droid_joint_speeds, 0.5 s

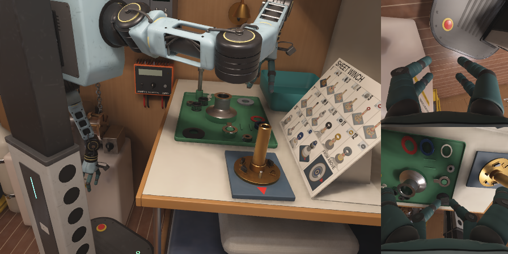R joints 130 99 -116 108 -84 108 -25, 346 -461 1081, -7 11 -99, -79 -61 -1, 112, tips 19 -92 115, 19 92 115, -19 15 134, -19 -14 133. L joints 17 5 -112 18 -97 25 -125, 159 201 463, -20 2 -98, -90 -40 17, 46, tips 19 31 131, 19 -31 131, -19 -31 131, -19 31 131. Torso joints 753. Base. Camera -471 -746 1358, 75 47 -47, 55 -83 5

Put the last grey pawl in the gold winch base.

[-0.89, 0.44, 1.04, -0.25, -0.02, 0.14, -0.33, 0.00, 0.000, 0.000, 0.000, 0.000, 0.000, 0.000, 0.000, 0.000, 0.000, 0.000, 0.000, 0.000, -0.01, -0.02, 0.02, -0.04, 0.02, 0.00, -0.05, 0.58, 0.000, 0.000, 0.000, 0.000, 0.000, 0.000, 0.000, 0.000, 0.000, 0.000, 0.000, 0.000, 0.001, 0.000, 0.000, 0.000]
